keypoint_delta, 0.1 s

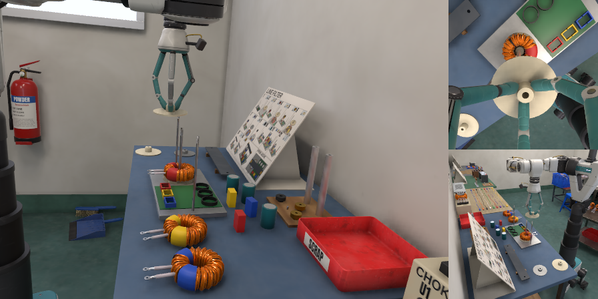R -134 150 933, 0 100 0, -82 0 -57, 18, tips 0 -13 199, 15 9 200, -14 9 199. Base. Camera 373, 2 27 96, 100 -9 0

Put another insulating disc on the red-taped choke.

R531520497489499490513499507t500513496i480488491m519491493 B500500500
